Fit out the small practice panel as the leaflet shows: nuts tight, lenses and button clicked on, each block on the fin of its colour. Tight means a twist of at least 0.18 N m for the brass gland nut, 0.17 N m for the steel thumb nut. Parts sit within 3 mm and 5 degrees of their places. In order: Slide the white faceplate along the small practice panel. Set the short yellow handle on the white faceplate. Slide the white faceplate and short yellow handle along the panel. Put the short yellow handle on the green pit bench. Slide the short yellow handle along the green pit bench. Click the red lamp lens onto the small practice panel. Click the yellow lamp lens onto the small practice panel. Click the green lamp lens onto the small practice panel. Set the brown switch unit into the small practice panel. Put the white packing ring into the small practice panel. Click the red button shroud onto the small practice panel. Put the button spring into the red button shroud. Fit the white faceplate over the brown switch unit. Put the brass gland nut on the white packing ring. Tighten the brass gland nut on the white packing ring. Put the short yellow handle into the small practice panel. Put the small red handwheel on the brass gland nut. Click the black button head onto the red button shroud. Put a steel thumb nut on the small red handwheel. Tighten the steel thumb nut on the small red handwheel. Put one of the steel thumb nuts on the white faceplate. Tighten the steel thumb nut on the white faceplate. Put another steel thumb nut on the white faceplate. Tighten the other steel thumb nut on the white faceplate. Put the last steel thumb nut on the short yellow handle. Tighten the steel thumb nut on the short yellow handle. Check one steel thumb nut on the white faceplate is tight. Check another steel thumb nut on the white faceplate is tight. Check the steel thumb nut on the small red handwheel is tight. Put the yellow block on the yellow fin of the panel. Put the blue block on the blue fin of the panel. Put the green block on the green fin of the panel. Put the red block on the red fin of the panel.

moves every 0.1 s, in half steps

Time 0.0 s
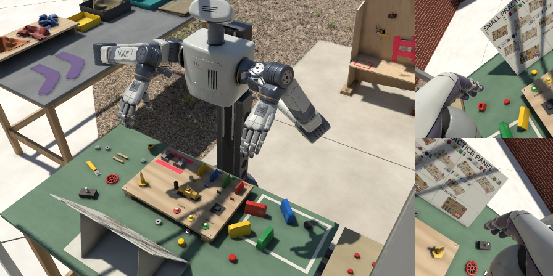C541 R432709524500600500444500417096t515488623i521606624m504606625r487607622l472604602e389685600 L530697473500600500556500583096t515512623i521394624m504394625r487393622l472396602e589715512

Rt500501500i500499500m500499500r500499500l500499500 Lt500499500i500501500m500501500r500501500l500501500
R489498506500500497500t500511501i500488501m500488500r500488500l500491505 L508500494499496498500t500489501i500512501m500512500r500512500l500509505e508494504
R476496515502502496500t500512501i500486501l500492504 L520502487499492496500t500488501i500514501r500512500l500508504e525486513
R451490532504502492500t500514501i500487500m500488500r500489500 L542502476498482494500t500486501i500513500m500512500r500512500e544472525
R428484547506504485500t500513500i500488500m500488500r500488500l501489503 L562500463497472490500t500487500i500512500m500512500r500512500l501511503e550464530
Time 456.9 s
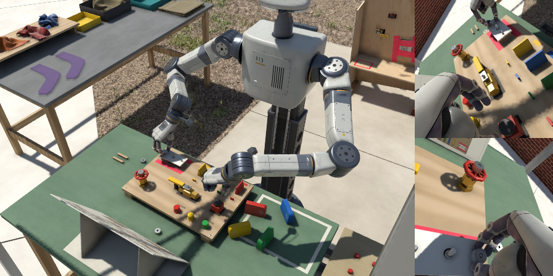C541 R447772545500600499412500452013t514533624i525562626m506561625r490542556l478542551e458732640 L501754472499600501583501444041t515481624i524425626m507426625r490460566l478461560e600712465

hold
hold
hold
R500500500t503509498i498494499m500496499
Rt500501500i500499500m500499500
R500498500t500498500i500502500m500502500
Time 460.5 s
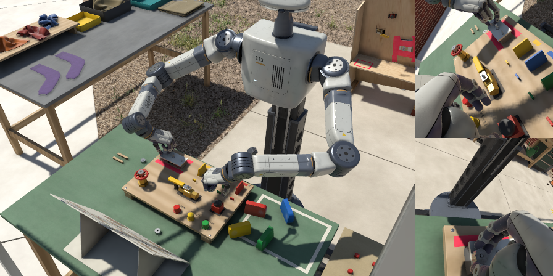C541 R446771544500600500594500534017t515531625i524563626m507563626r490540566l478539560e441718610 L501754472499600501583501444041t515481624i524425626m507426625r490460566l478461560e600712465

R500502500500552500500t501510497i499497499m500495498r500501498l501500498e499492541
R500502503500588500500t501514495i499494498m500492497r500500497
R500502503498608501500t502515495i499494498r500500497l501500497
R500502503498612501500r500500497
R500502500498614501500r500500497l501500498
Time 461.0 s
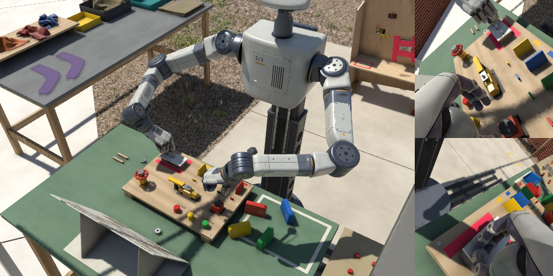C541 R446772545499600500594501467014t514533624i524561625m506563625r490540562l479539557e441715627 L501754472499600501583501444041t515481624i524425626m507426625r490460566l478461560e600712465

R500502500499610498500m500492497r500500497l500500498e507442592
R500502500497606500500r500500497l500500498
R498502501498602501500
R500502500498590501500m499492497r500501497l500501498
R500502500500580500500
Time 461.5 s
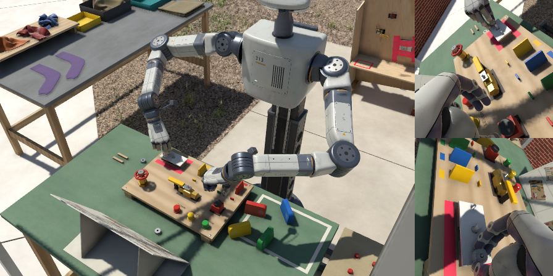C541 R446772545499600500534501406014t515533624i524561625m507563625r490540558l479540554e443701644 L501754472499600501583501444041t515481624i524425626m507426625r490460566l478461560e600712465

R500502500500572500500e507486522
R502502499500574500500t502509497i499496499m500494498r500501499l500501498e513514518
R502502499498574501500t502510497e525548519
R502500499498578501500t502512496i498495498m500493497r500501499e539586515
R500500500500590500500t502515495m500492497r499502499
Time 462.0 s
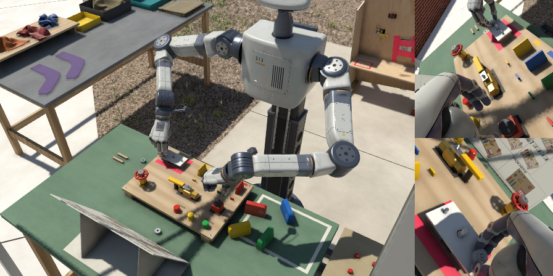C541 R447772545499600500472500404014t515533624i524561625m506563625r490542556l478541551e447707649 L501754472499600501583501444041t515481624i524425626m507426625r490460566l478461560e600712465

R500502500500604500500e559638478
R499500498500612500500t503514496i499494498
R500500500500610500500
R502500499501576502500
R502500499
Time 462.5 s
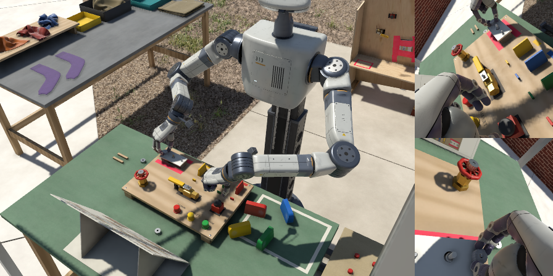C541 R447772545500600499410499457014t516533624i523562625m507563625r490543556l478541551e461737638 L501754472499600501583501444041t515481624i524425626m507426625r490460566l478461560e600712465

hold
Rt501512496i499496498m499494497
Rt500509497i499497499m499495498
R500500500500502500500t500505499i500498500m500497499
R500498500t500501500i500499500m501499500
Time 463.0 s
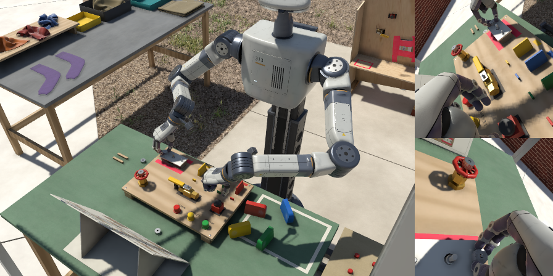C541 R447772545499600500409499459015t515533624i523562625m506563625r490543556l478541551e461738637 L501754472499600501583501444041t515481624i524425626m507426625r490460566l478461560e600712465

R498498501t500498500i500502500m501502500
R500498500t501497500i500504500m500504500
R500498500500480500500
R500500500502440499500t500498500i500501500
R497502502502404499500t500498500r500498504l500500502
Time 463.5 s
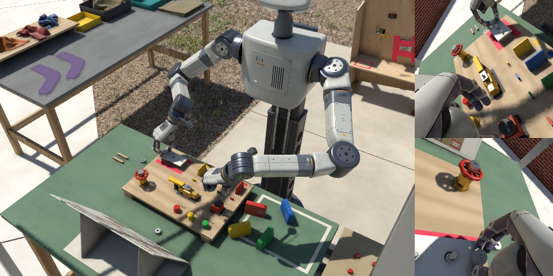C541 R447771545499600500416500445022t516529624i524566625m507567625r490543556l478541551e459733641 L501755472499600501583501444041t515481624i524425626m507426625r490460566l478461560e600712465

R498500504500390500500t499498500i500501500r500499504l500499503e438356564
R498498504499392498500r500498507l501498506
R500498500499404498500e450378513
R499500498499416498500r500499504l501499504e460406493
R497500500497422500500e469432486
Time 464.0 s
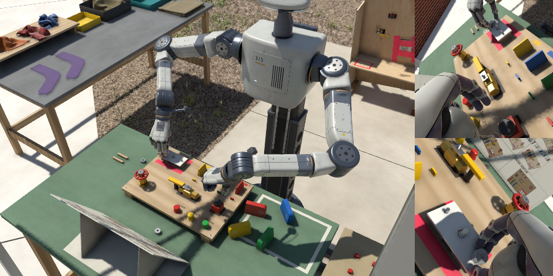C541 R447772545499600501486501401025t515527624i524567625m507567625r490540563l479539557e446704649 L501754472499600501583501444041t515481624i524425626m507426625r490460566l478461560e600712465

R494500502499426498500r500500502
R496500501499428498500l500500501
R497500500499422498500
R499498498499410498500
R500498497500400500500
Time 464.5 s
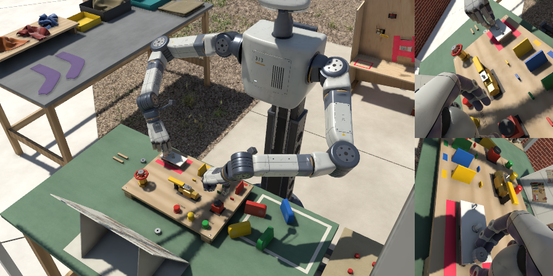C541 R446772546500600500551500414025t515527624i524567625m507567625r490540565l478539559e443705643 L501754472499600500583501444041t515481624i524425626m507426625r490460566l478461560e600712465

R499500496500392500500
R499502498500388500500
R499500498502386499500r500500501e489540396
R500500497503386500500
R499502496501388502500e490512397
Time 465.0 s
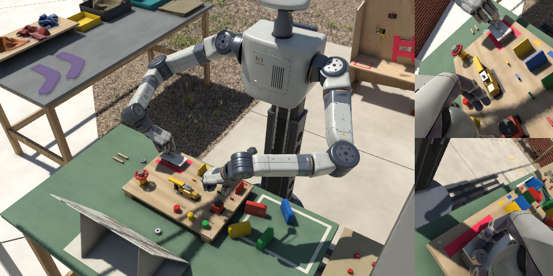C541 R446771545501600499600499490025t515527624i524567625m507567625r490540566l478539559e441717621 L501754472499600500583501444041t515481624i524425626m507426625r490460566l478461560e600712465

R500504497501404502500
R499502498502444503500
R498500501504478502500
hold
hold
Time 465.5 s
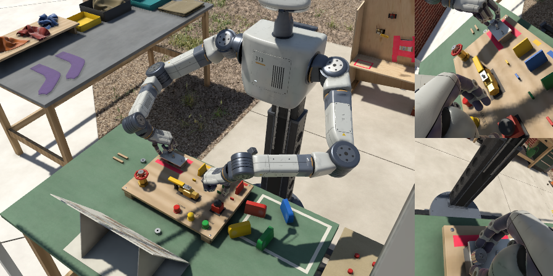C541 R446772544500600500594500535025t515527624i524567625m507567625r490540566l478539559e440718610 L501754472499600501583501444041t515481624i524425626m507426625r490460566l478461560e600712465

R500502500t500504500i500498500m500496500
Rt500505500i500496500m500495500
Rt500505500m500495500
Rt500505500i500496500m499500500
R497502500500504500500t500499500i500496500
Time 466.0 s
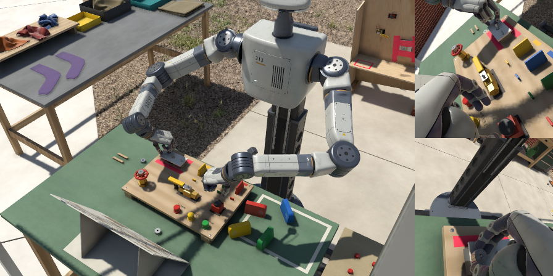C541 R446772544500600500594500534017t515531625i524563625m507563626r490540566l478539559e440718610 L501754472499600501583501444041t515481624i524425626m507426625r490460566l478461560e600712465

R498502501498536501500t500499500i500496501
R500502503498576501500t500507498i499498499m500495498r500500499
R500504503498602501500t501516495i498494497m500492497r500500497l501500498
R500504503499612498500t502523492i498492496m500489496
R500502500499614498500t503521493r500500497l501501497
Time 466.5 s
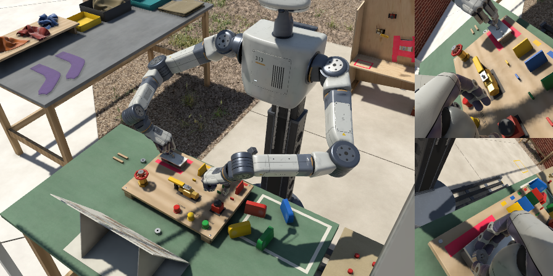C541 R446772545500600500597500475013t514534624i524561625m506563625r490540564l479539558e441716625 L501754472499600501583501444041t515481624i524425626m507426625r490460566l478461560e600712465

R500502500500614500500i499491497r500500497e508446600
R500502500498610501500l501500498
R498502501498602501500r500500497l500500498
R498502501498596501500
R498502501497586500500t505519493m499489495r500501497l500500498
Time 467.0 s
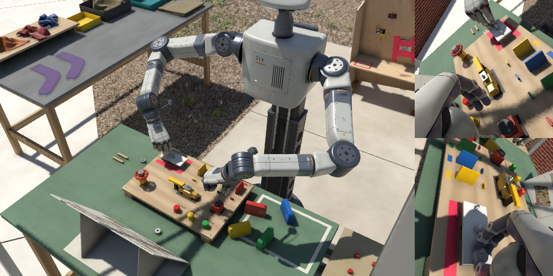C541 R446772546499600501540501409012t512535624i525560625m506563625r490540560l479540554e443702644 L501754472499600501583501444041t515481624i524425626m507426625r490460566l478461560e600712465

R497502500497578500500
R499502498499576498500t508519493r500501497l500501498e511502522
R499500498500578500500e523542520
R496500498500582500500e532570516
R496500498500592503500t513519493i497493498m500487495r500501499l500501499
